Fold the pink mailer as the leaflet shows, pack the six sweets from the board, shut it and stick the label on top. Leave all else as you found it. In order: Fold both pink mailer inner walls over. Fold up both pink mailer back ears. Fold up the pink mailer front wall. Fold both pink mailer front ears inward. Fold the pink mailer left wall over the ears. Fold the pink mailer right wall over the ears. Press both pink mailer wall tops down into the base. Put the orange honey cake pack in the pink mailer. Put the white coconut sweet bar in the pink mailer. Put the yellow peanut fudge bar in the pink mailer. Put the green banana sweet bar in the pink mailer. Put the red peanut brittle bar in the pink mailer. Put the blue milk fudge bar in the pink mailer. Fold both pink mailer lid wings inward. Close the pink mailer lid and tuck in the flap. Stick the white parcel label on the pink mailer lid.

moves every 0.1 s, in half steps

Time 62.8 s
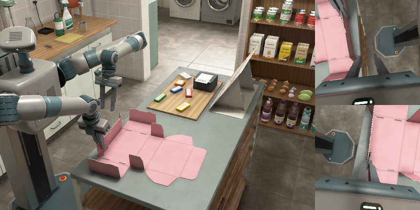C532 R430738545510597521592499462008e371640472 L430724603490597478408499538048e464668698

L497546503
L497558503500498500500
L497560503
L499552506498498500500
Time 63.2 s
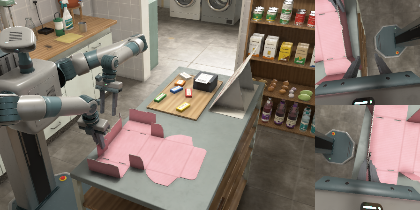C532 R430738545510597521592499462008e371640472 L430732604490597478407499537055e465673698

L511538517
L523526526
L542514530
L555506527e480514543
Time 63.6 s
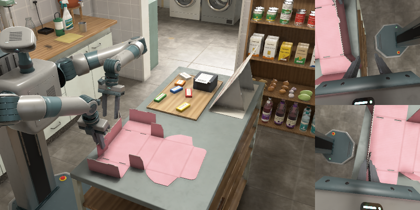C532 R430738545510597521592499462008e371640472 L433738607490597477407500536055e464678703

L567500513
L572500498
L568500481
L563500465
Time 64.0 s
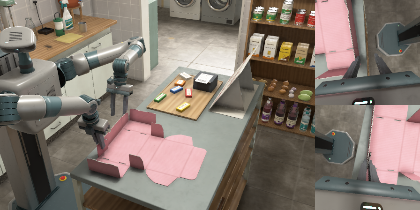C532 R430738546510597521592499462008e371640472 L444738608490597477407499537055e462680707

L549498447
L535496434
L516496428500498498500
L498496426e527486424
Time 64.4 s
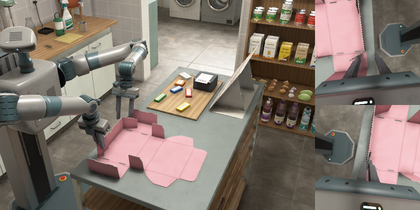C532 R430738545510597521592499461008e371639472 L451738599490597477407499537055e466680698

L479496432
L465498439
L468498458
hold
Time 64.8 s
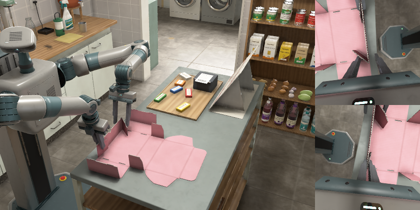C532 R430738545510597521592499462008e371639472 L448738589491597478407499536055e470678687

L490498491
hold
hold
hold
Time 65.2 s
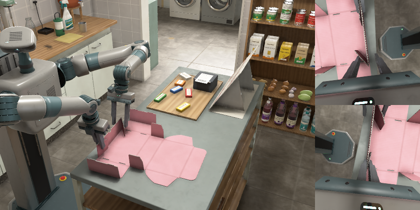C532 R430738545510597521592499462008e371640472 L447738588491597477407500536056e470677686

hold
L497498495500500500460
L494498490500500500460
L493498486500500500460
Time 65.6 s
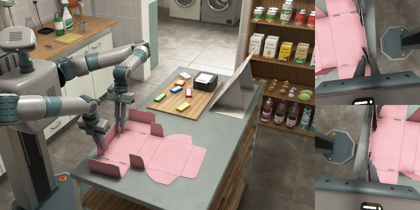C532 R430738545510597521592499462008e371640472 L446738587491597477407499536008e470677685

L493500486
L493498486
hold
hold
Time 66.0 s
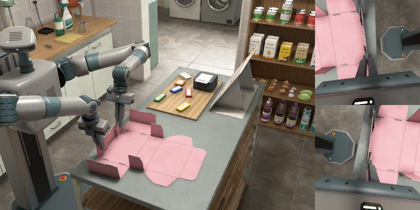C532 R429738545510597521592499462008e371640472 L446738586491597478406500535007e470677684

hold
R514498501 L509498486
R530498494 L525498479
R551498485 L545498471
R566500480502498498500 L561498467
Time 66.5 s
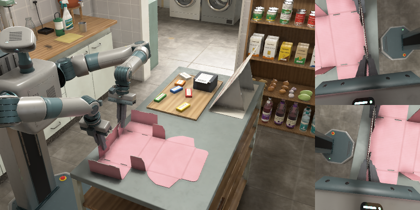C532 R433738543509597521592500462008e372641472 L449738585491597478407499535007e471678683

R573500476e532526505 L568500462
R574500474 L570500461498502500500
R567500476 L564498463
R556500480 L553498467
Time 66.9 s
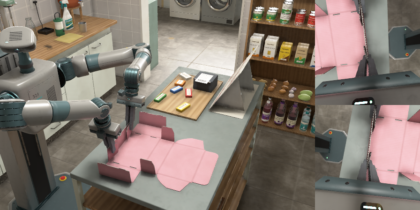C532 R444738538509597521592500462008e376644472 L461738580491597478407499536007e472679679

R538500488 L534498475e503498478
R521500497 L518498484e502496484
Le501500494
hold
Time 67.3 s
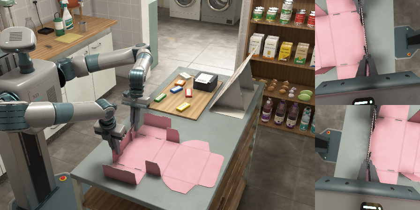C532 R448738536509597521592500461008e378646473 L465738577491597478407499536007e472678677

hold
hold
R501500504502498498540
R503500503502498498540
